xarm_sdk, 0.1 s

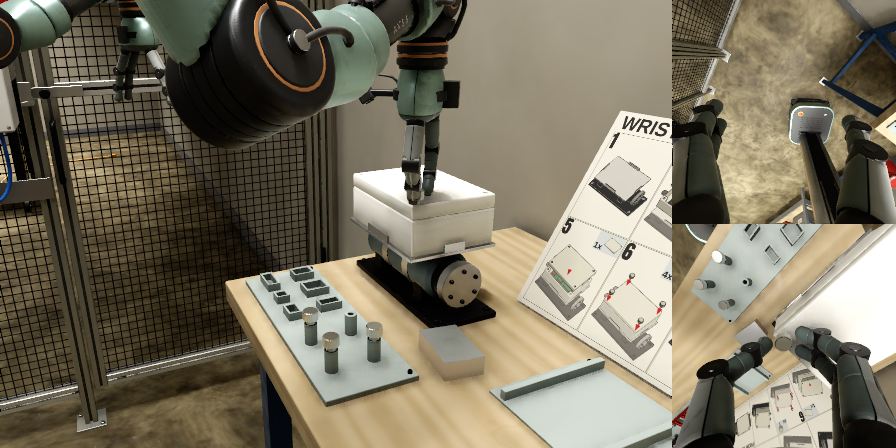R 447 -356 180, 0 0 -100, 95 31 0, 24, tips 0 -21 145, 12 20 146, -12 20 147. L 547 297 242, 0 0 -100, 0 -100 0, 126, tips 0 75 145, 12 -74 147, -12 -74 147. Base. Camera -179 -666 384, 77 54 -34, 57 -82 -1
right.set_servo_cartesian([446.6, -356.5, 180.1, 180.0, -0.2, 107.9])
right.set_gripper_position(163)
right.move_thumb(0.0, -21.3, 145.0)
right.move_index(11.5, 20.1, 146.1)
right.move_middle(-11.5, 19.9, 146.6)
left.set_servo_cartesian([546.8, 297.1, 242.1, 180.0, 0.0, 0.0])
left.set_gripper_position(850)
left.move_thumb(0.0, 75.1, 145.4)
left.move_index(11.5, -74.1, 146.5)
left.move_middle(-11.5, -74.1, 146.5)
base.move(0.0, 0.0, 0.0)

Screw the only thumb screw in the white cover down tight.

right.set_servo_cartesian([445.9, -356.5, 179.5, 179.8, -0.1, 132.9])
right.set_gripper_position(167)
right.move_thumb(0.0, -21.7, 145.4)
right.move_index(11.5, 20.5, 146.0)
right.move_middle(-11.5, 19.3, 146.5)
left.set_servo_cartesian([546.8, 296.9, 242.2, 180.0, -0.1, 0.0])
base.move(0.1, 0.1, 0.0)
